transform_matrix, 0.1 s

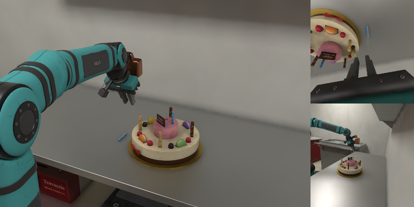R 690 90 979, 47 -2 -88, 3 100 0, 20. Camera -293 -430 1489, 83 35 -43, 39 -92 1
matrix: -0.882 0.032 0.470 0.690 0.028 0.999 -0.016 0.090 -0.471 -0.001 -0.882 0.979; gripper: 0.020

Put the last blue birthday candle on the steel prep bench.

matrix: -0.956 0.032 0.292 0.699 0.030 0.999 -0.011 0.041 -0.293 -0.002 -0.956 1.016
